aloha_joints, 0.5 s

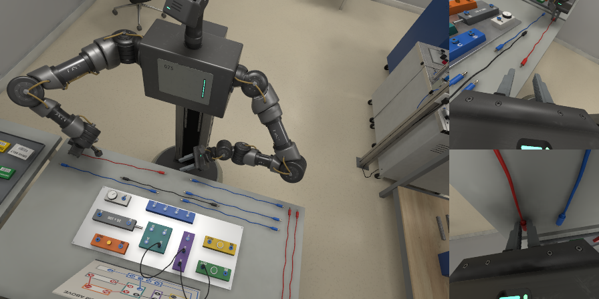R joints 89 37 -140 121 -78 -30 -94, 361 -441 836, 3 -50 -86, 100 6 0, 12. L joints 44 47 -114 137 22 -35 -149, 297 56 891, 35 -79 -50, -91 -41 0, 39. Torso joints 783. Base. Camera 885 224 1986, -56 0 -83, -24 96 16
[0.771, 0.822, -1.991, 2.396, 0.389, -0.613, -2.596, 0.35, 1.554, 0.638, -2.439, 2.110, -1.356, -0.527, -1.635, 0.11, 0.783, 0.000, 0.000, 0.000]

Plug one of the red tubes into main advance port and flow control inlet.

[0.776, 0.822, -1.998, 2.398, 0.395, -0.614, -2.598, 0.35, 1.635, 0.669, -2.427, 2.189, -1.352, -0.475, -1.652, 0.00, 0.783, 0.000, 0.000, 0.000]
